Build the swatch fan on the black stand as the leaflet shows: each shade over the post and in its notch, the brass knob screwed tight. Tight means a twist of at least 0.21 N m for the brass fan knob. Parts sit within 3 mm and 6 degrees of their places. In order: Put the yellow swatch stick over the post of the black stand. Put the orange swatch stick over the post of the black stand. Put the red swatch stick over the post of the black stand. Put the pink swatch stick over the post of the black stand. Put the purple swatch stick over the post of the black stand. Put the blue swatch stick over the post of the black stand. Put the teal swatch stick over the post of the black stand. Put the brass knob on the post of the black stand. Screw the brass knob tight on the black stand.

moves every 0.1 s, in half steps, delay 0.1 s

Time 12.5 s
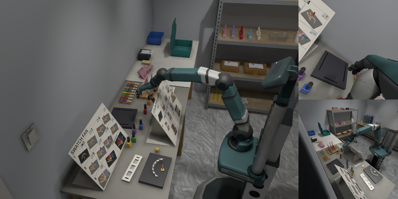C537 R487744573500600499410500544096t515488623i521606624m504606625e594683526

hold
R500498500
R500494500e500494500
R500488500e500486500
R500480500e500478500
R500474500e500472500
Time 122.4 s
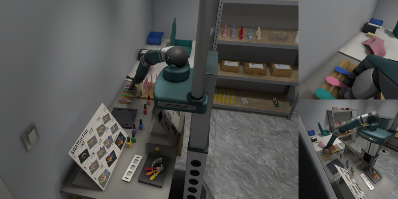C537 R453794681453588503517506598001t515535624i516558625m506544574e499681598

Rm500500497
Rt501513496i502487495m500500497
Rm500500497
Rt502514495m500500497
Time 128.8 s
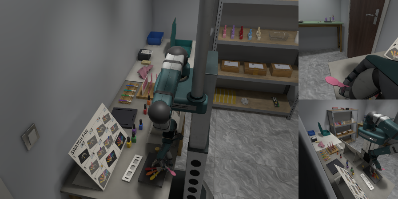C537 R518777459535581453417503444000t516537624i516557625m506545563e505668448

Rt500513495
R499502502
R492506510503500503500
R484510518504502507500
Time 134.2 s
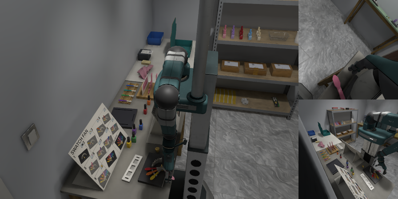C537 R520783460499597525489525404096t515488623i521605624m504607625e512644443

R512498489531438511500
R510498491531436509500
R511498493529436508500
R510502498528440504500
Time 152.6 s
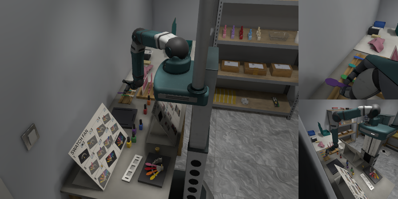C537 R444774638441581500511508599000t515538624i516558625m507544564e482644597

hold
hold
hold
hold
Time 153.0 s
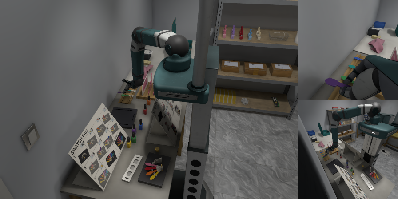C537 R444773637441581500511508599000t515538624i516558625m507544564e482643597

R501480479499494494500
R502464456494486485500
R502468421490472474500i501493498
R501480391486460464500t501508498i501492497m500501499
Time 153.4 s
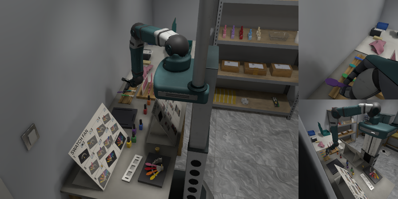C537 R445769631448585494505510599000t515538624i516558625m507544564e481637596

R502484376483454461500t502509497i502490496
R503486374483452461500t502511496i502489496
R505488373486452466500t502513496i502488496
R509492371489454472500t502514495i502487495
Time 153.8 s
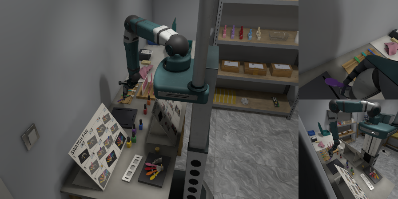C537 R447766605478594472477523595000t516538624i516558625m507545563e473624591

R513496370493456479500
R515498369494458485500
R519496368497460488500
R521494368498462492500
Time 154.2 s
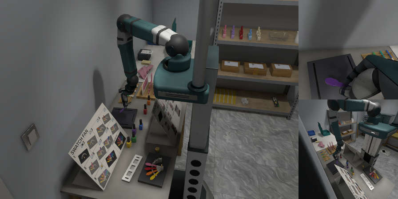C537 R452765578502594465452532582000t516538624i516558625m507545563e464619580

R522492367499464494500
R524492367497466497500
R525492369498466500500
R528494372499468502500
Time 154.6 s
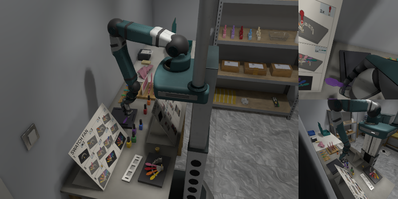C537 R458763551514593466433534566000t516538624i516558625m507545563e453619564

R529500378497470505500
R529506386496472507500
R530510392494474508500
R532514398494476508500
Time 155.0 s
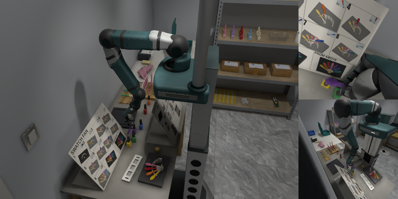C537 R464763527518593469419532549000t516538624i516558625m507545563e445624540

R535520404492476508500
R538524409492476510500
R541524412490476511500
R542522416490474509500
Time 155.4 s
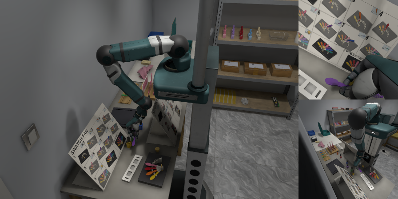C537 R472768508518593467410529532000t516538624i516558625m507545563e445634515

R545520422488474509500
R548520425486474509500
R553518428486474511500
R556516432484472510500
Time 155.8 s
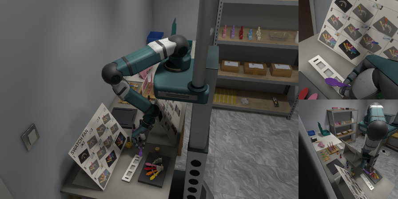C537 R481772491518591463403524511000t516538624i516558625m507545563e453645490

R559512437482472510500
R562508438480470511500
R563504442478470511500
R565502444476470510500
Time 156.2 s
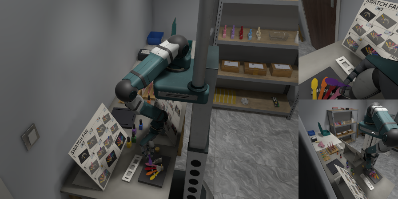C537 R494774478520587456402516487000t516538624i516558625m507545563e470655471

R567500443475470506500
R567498443473470506500
R561500447472472504500
R555506454474476502500
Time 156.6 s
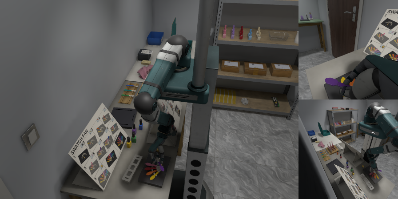C537 R507774465526579445407506463000t516538624i516558625m507545563e490663458

R542518468482482500500
R526528480488488501500
R512520489t501511496i502489496
Rt500506498i501493498m500500499
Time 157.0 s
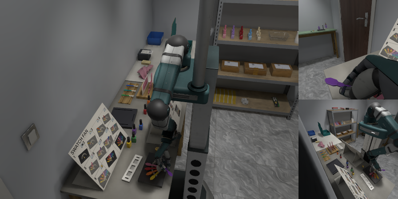C537 R515778459532573439412499452000t516538624i516558625m507545563e504671456

Rt500505499i501495499
Ri501495498m500499500
R500500502
R496504511500502502500
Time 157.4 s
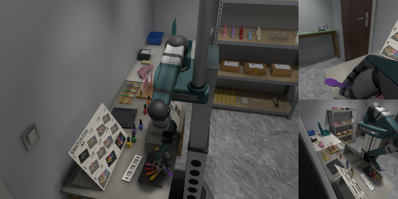C537 R515778459533572439412499452000t515537624i516558625m507545563e505671456

R492506518501502504500
R493510516501502504500
R496512509
R497508507500502502500
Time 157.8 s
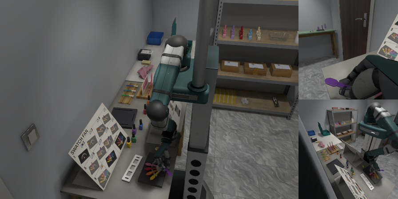C537 R514780461530573439412498453000t515537624i516558625m507544563e503673458

R496504509
R500500502500500500500
R505500495500498498500
R504500499
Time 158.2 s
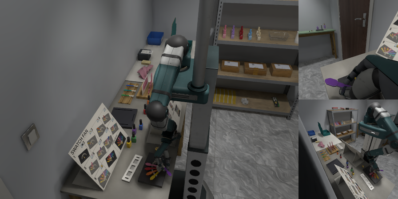C537 R514780462530574439411498454000t515537624i516558625m507544563e503675459

R499500506500500502500
R501500504500500500500
R505500497
R502502501
